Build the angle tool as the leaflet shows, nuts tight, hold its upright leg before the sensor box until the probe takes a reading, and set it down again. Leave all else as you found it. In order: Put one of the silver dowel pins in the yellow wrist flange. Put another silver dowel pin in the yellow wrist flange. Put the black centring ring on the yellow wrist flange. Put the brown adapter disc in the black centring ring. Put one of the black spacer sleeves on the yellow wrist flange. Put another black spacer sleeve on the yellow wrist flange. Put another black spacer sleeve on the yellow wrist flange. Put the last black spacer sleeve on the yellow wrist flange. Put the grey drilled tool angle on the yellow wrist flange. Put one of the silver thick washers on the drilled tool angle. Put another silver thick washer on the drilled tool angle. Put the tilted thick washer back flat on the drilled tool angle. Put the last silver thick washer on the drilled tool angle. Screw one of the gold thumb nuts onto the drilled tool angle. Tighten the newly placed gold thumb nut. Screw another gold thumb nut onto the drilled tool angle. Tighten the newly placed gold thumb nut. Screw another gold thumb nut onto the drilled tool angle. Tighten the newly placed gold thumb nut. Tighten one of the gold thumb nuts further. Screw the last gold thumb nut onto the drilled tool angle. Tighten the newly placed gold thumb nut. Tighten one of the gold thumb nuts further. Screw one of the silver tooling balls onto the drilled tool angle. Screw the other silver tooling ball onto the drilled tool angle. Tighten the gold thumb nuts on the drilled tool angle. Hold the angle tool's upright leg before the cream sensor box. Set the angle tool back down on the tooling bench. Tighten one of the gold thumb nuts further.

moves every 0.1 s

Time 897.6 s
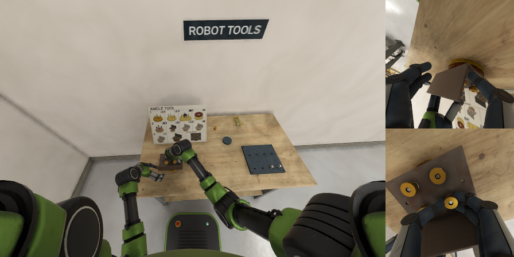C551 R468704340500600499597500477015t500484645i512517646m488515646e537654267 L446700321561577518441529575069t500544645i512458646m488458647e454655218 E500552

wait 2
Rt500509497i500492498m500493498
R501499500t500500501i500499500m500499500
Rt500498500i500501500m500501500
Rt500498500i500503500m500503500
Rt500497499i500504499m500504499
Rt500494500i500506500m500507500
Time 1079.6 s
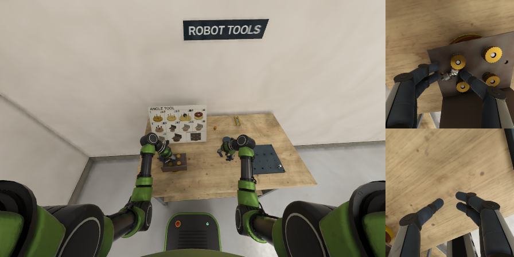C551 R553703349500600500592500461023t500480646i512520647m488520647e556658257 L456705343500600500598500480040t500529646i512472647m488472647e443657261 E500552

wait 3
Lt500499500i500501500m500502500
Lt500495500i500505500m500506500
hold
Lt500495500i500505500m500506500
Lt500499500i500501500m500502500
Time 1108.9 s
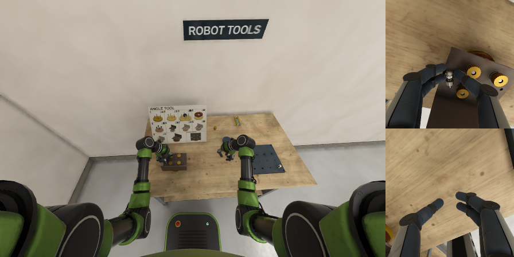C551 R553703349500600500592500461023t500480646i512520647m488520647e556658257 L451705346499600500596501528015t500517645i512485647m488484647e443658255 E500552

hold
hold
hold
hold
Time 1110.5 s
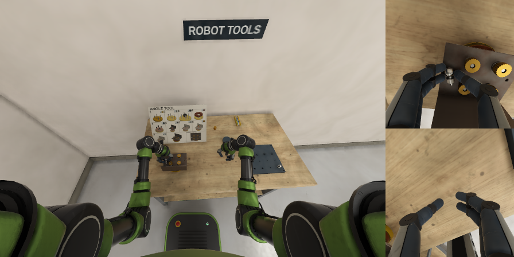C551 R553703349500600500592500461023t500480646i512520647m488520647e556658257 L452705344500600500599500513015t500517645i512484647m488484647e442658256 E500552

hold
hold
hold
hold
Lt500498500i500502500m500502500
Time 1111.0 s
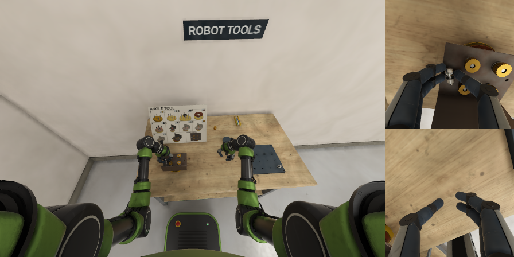C551 R553703349500600500592500461023t500480646i512520647m488520647e556658257 L452705344500600500599500513015t500517645i512484647m488484647e442658256 E500552

Lt500498499i500502499m500502499
Li500502499
Lt500498499i500502499m500502499
Lt500500501i500501501m500500501
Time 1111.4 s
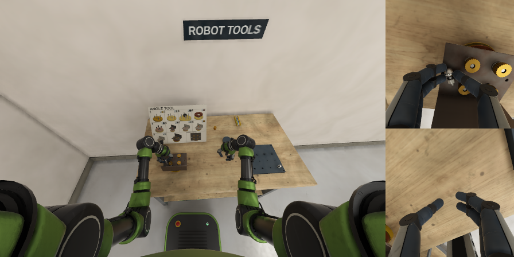C551 R553703349500600500592500461023t500480646i512520647m488520647e556658257 L452705344500600500599500513012t500515645i512486646m488487646e442658256 E500552

Lt500499500i500501500m500500501
hold
Lt500499500m500501500
Lt500498500i500502500
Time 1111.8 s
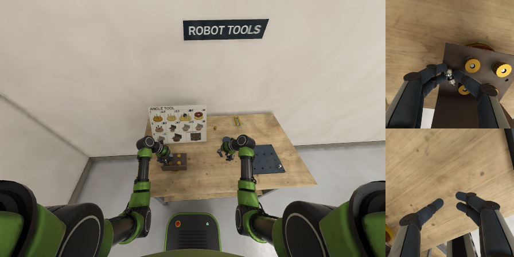C551 R553703349500600500592500461023t500480646i512520647m488520647e556658257 L452705344500600500599500513011t500515645i512486646m488487647e442658256 E500552

hold
Lm500501499
hold
hold
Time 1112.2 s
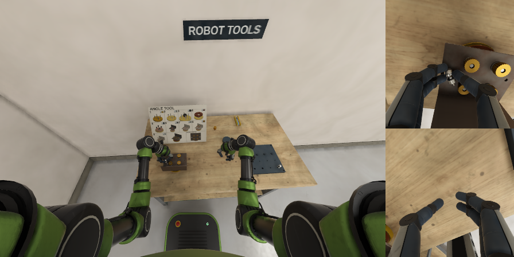C551 R553703349500600500592500461023t500480646i512520647m488520647e556658257 L452705344500600500599500513010t500514645i512487647m488488646e442658256 E500552

L499500499
hold
L499500499501499500500
L499500499501498500500
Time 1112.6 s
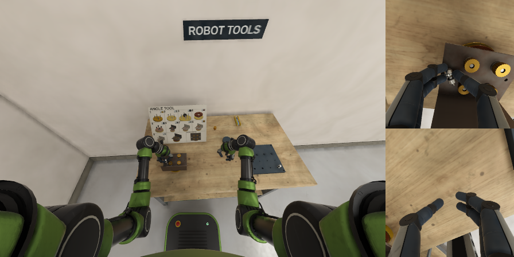C551 R553703349500600500592500461023t500480646i512520647m488520647e556658257 L452705344500600501599500514010t500514645i512487647m488487646e442658256 E500552

L499500499501495500500
L499500500500492500500
L498500501500489500500m500501500
L497500501500487500500
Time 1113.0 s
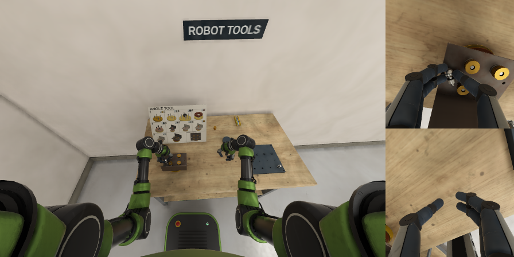C551 R553703349500600500592500461023t500480646i512520647m488520647e556658257 L452705344500600501597500522010t500515645i512488647m488488646e442658255 E500552

L497500501500485500500
L497500500500485500500
L497501500500485500500
L497502499500485500500
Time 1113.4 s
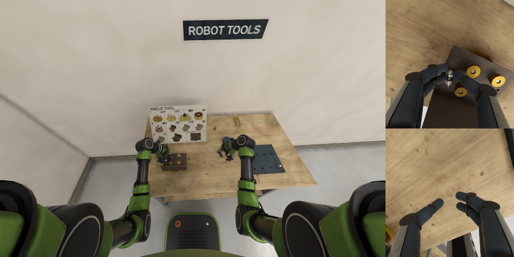C551 R553703349500600500592500461023t500480646i512520647m488520647e556658257 L451704345500600501593499538010t500515645i512488647m488488646e443658253 E500552

L497502499500485500500
L497502499500485500500
L497502499500486500500
L498502498500487500500
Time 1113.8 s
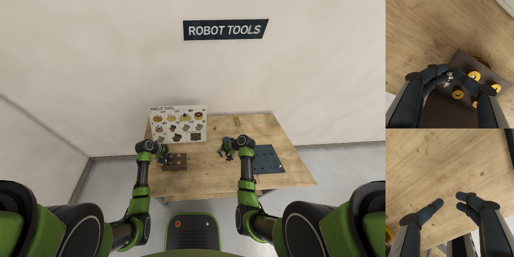C551 R553703349500600500592500461023t500480646i512520647m488520647e556658257 L450704345500600501585499552010t500514645i512488647m488487646e443658250 E500552

L499502498500490500500
L500502498500492500500
hold
hold
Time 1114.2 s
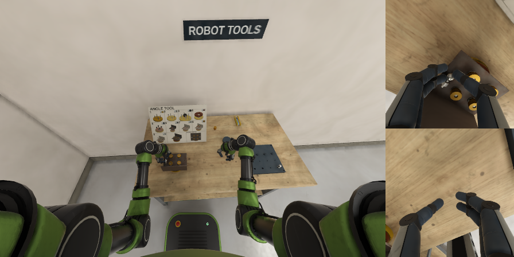C551 R553703349500600500592500461023t500480646i512520647m488520647e556658257 L450704345500600501580499559009t500514645i512488647m488487646e443659249 E500552

hold
Lm500501500
L501501498
hold
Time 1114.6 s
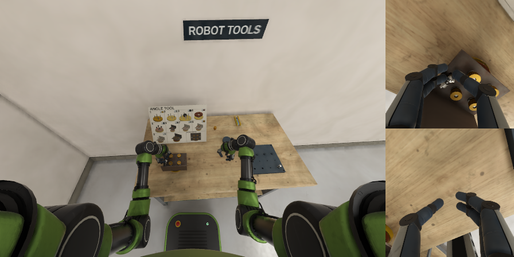C551 R553703349500600500592500461023t500480646i512520647m488520647e556658257 L450705345500600501580499560009t500513645i512488647m488488646e443659248 E500552

hold
hold
hold
L499498499t500502500i500499500m500499500
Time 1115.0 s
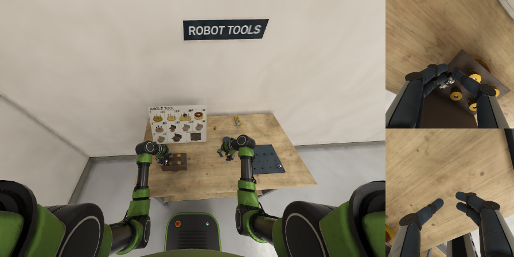C551 R553703349500600500592500461023t500480646i512520647m488520647e556658257 L450705345500600501580499559008t500513645i512488647m488488646e443659248 E500552

L500497499500501501500t500504500i500496500m500496500
L500496499500503501500t500506500i500494500m500494500
L501495499500505501500i500494500m500494500
L502494498500508500500
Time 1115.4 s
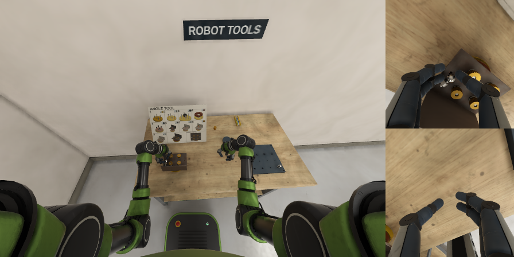C551 R553703349500600500592500461023t500480646i512520647m488520647e556658257 L450704345499600501582500557020t500519645i512482647m488482646e443659249 E500552

L503494498500510500500
L503495497500513500500t500501500
L503496496500514500500
L503498496500514500500
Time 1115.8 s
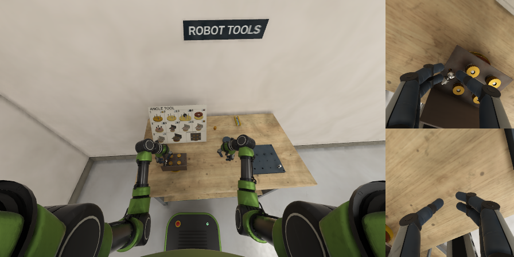C551 R553703349500600500592500461023t500480646i512520647m488520647e556658257 L451702344499600501589500545022t500520645i512481647m488481646e443658250 E500552

L503500496500514500500
L503502496500514500500
L503503496500514500500
L503503496500514500500
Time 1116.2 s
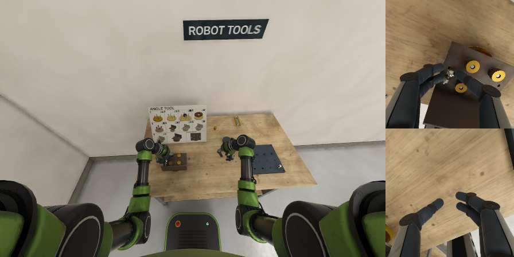C551 R553703349500600500592500461023t500480646i512520647m488520647e556658257 L452703343499600501595500531022t500520645i512481647m488481646e443658251 E500552

L503504496500513499500
L503504496500512499500
L502504496500509500500
L501503497500507500500
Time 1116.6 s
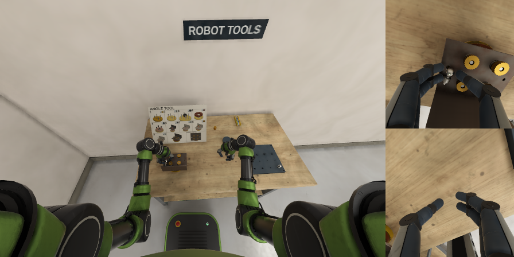C551 R553703349500600500592500461023t500480646i512520647m488520647e556658257 L453704342500600501598500519022t500520645i512481647m488481646e443658252 E500552

hold
hold
hold
hold
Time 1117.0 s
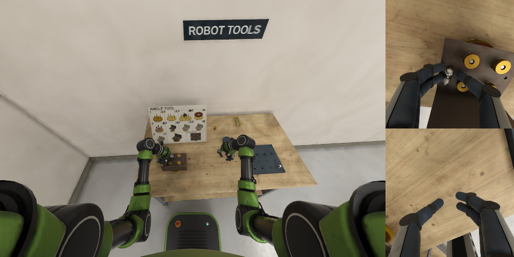C551 R553703349500600500592500461023t500480646i512520647m488520647e556658257 L453705342500600501599500516022t500520645i512481647m488481646e443658253 E500552

hold
L500500498
L499500497
hold
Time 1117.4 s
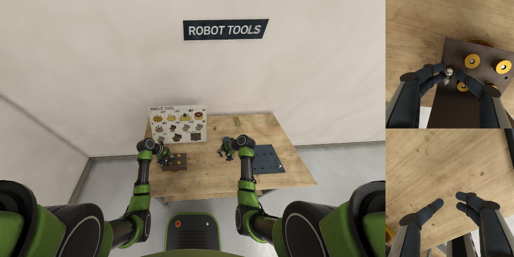C551 R553703349500600500592500461023t500480646i512520647m488520647e556658257 L453705342500600501599500516022t500520645i512481647m488481646e443658252 E500552

L498500497
hold
L499499498
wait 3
Lt500496500i500505500m500504500
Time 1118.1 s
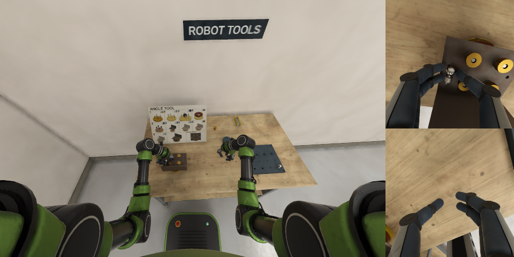C551 R553703349500600500592500461023t500480646i512520647m488520647e556658257 L453705341500600501599500517022t500520645i512481647m488481646e443658252 E500552

hold
Lt500496500i500505500
Lt500499500i500501500m500501500
Lt500497499i500503499m500502500
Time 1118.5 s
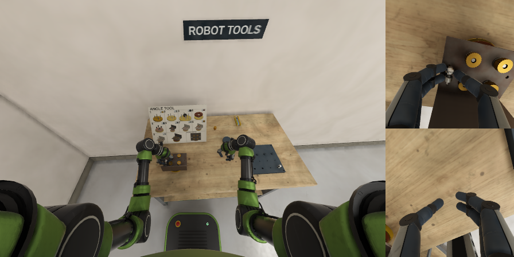C551 R553703349500600500592500461023t500480646i512520647m488520647e556658257 L453705341500600501599500517015t500516645i512485647m488484646e443658252 E500552

Lt500498500i500502499
Lm500501500
Lt500496499i500505499m500503499
Lt500495498i500506499m500504499
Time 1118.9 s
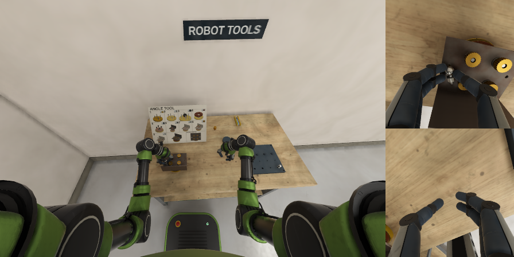C551 R553703349500600500592500461023t500480646i512520647m488520647e556658257 L453705341500600501599500516012t500515645i512486646m488485646e443658252 E500552

Lt500499500i500500501m500500501
Lt500498500i500501500m500501500
Lt500502501m500499500
Lt500498499i500504499m500503499
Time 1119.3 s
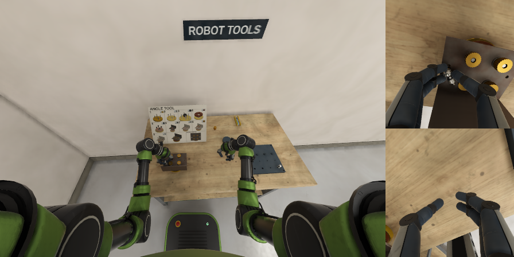C551 R553703349500600500592500461023t500480646i512520647m488520647e556658257 L453705341500600501599500516009t500513645i512487646m488487646e443658252 E500552

Lt500496499i500505499m500504499
Lt500495498
L500500499m500503499
Lt500499500i500500499m500502500
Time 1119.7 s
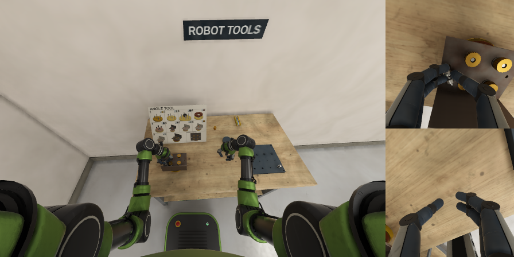C551 R553703349500600500592500461023t500480646i512520647m488520647e556658257 L453705341500600501599500517003t500510643i512491646m488489645e443658252 E500552

L500502498t500501501i500499500m500501500
Li500498500m500500501
Lt500501501m500499500
Lm500499500
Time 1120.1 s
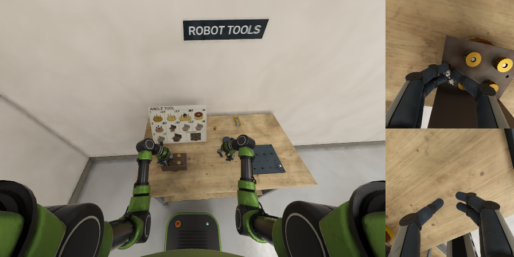C551 R553703349500600500592500461023t500480646i512520647m488520647e556658257 L453705341500600501599500517006t500512644i512489646m488489646e443658252 E500552

L500501499
hold
hold
Lm500501500
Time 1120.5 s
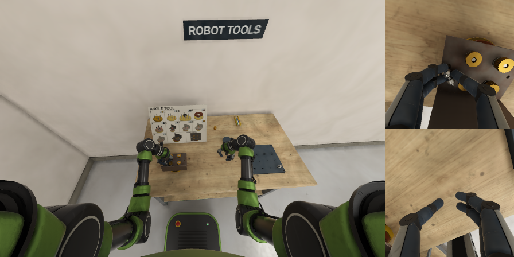C551 R553703349500600500592500461023t500480646i512520647m488520647e556658257 L453705341500600501599500517007t500512645i512488646m488487646e443658252 E500552

hold
hold
Lt500499501i500502501m500503501
hold
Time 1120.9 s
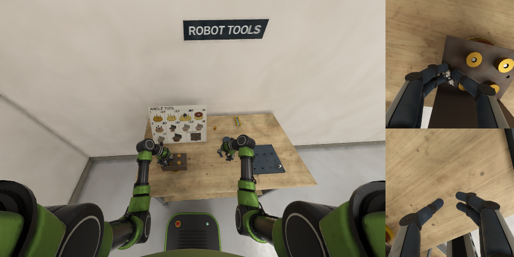C551 R553703349500600500592500461023t500480646i512520647m488520647e556658257 L453705341500600501599500517007t500512645i512488646m488488646e443658252 E500552

hold
hold
hold
Li500502499
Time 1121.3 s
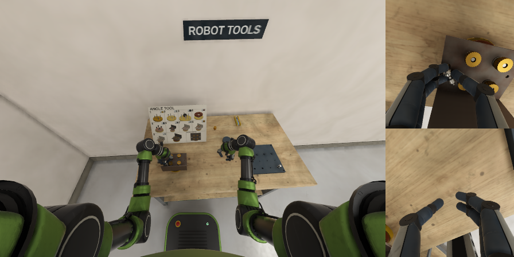C551 R553703349500600500592500461023t500480646i512520647m488520647e556658257 L453705341500600501599500517006t500512646i512489647m488490647e443658252 E500552

Li500501499
Lm500501499
Li500501500
hold
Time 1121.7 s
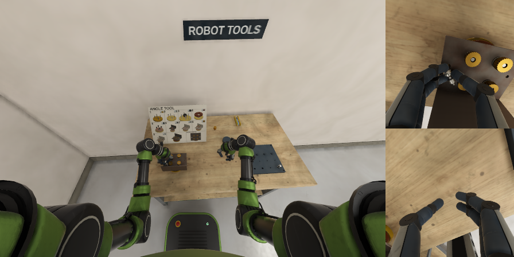C551 R553703349500600500592500461023t500480646i512520647m488520647e556658257 L453705341500600501599500517005t500512646i512489647m488490647e443658252 E500552

hold
hold
Lm500501500
Li500502499
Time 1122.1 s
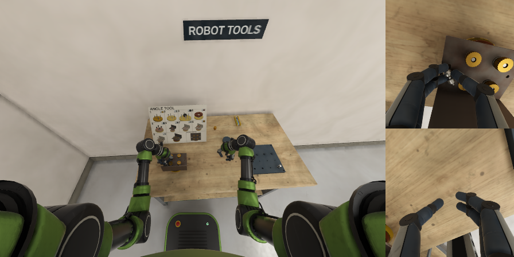C551 R553703349500600500592500461023t500480646i512520647m488520647e556658257 L453705341500600501599500517005t500512646i512489647m488489647e443658252 E500552

hold
Lm500502500
hold
hold
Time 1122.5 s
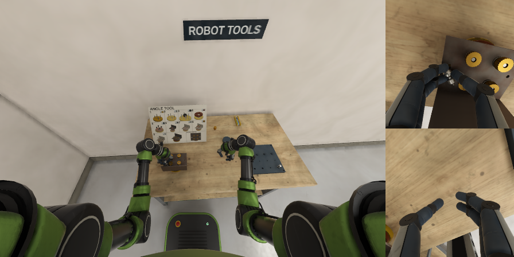C551 R553703349500600500592500461023t500480646i512520647m488520647e556658257 L453705341500600501599500516005t500512646i512490647m488490647e443658252 E500552

hold
Lm500501499
hold
hold
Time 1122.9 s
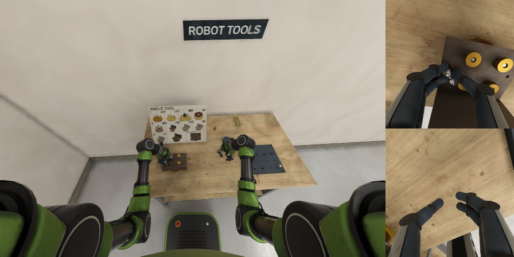C551 R553703349500600500592500461023t500480646i512520647m488520647e556658257 L453705341500600501599500517005t500512646i512490647m488490647e443658252 E500552

hold
Lm500501500
hold
hold
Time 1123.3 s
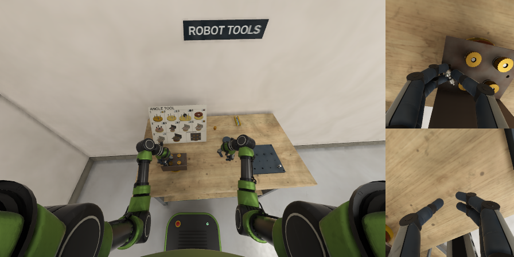C551 R553703349500600500592500461023t500480646i512520647m488520647e556658257 L453705341500600501599500516005t500512646i512490647m488490647e443658252 E500552

hold
Li500501500
hold
hold
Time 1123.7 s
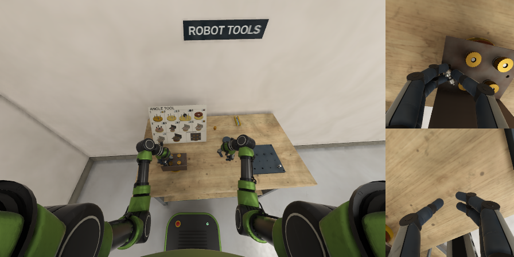C551 R553703349500600500592500461023t500480646i512520647m488520647e556658257 L453705341500600501599500517005t500512646i512489647m488489647e443658252 E500552

L500498499
L499496499
L499495499
hold
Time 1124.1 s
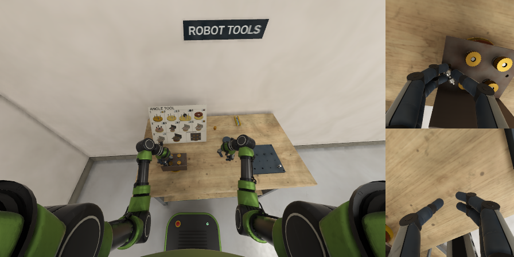C551 R553703349500600500592500461023t500480646i512520647m488520647e556658257 L453704341500600501599500516005t500512646i512489647m488490647e443658252 E500552

hold
hold
L500500499
hold
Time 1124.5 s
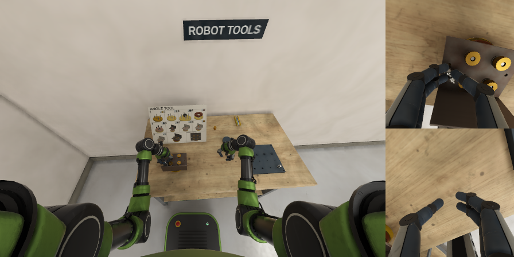C551 R553703349500600500592500461023t500480646i512520647m488520647e556658257 L453704341500600501599500516005t500512646i512490647m488490647e443658252 E500552

hold
hold
hold
L500502499
